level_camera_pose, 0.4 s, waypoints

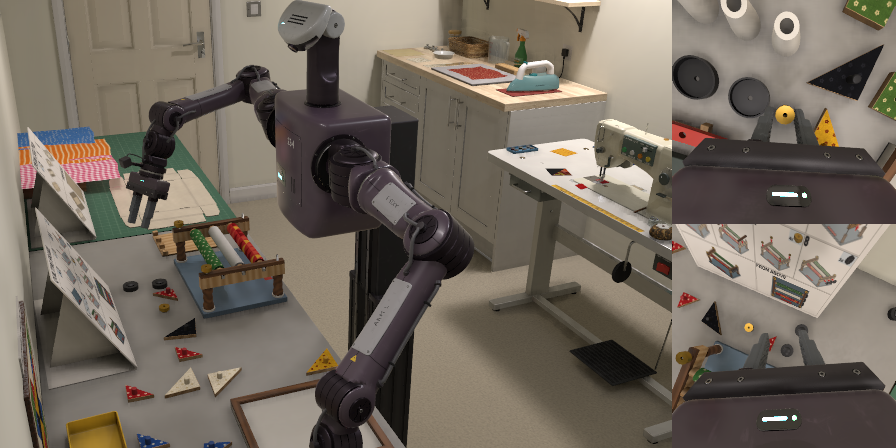R -505 784 1757, -26 91 -34, -80 0 60, 42. L -30 976 867, -20 96 -17, -62 1 78, 30. Base. Camera 997, 1 41 91, 100 -1 0
R374696689474591466420500560042 L492744467480596483438501578030 B500500500

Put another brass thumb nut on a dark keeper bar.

L492745467480597484438501579000
